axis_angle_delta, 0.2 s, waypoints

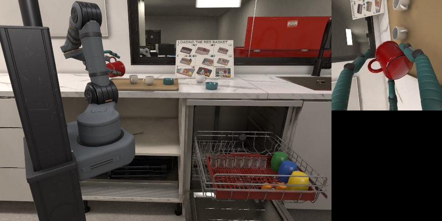R 333 518 821, 84 42 -34, 11 -74 -67, 96. Base. Camera -113 -624 958, 55 77 -33, 81 -58 0

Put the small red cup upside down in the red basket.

position: 1.4 -1.3 3.0; rotation: 0.66 0.66 -0.37 14.0; gripper: 8.7
base: 0.0 0.0 0.0
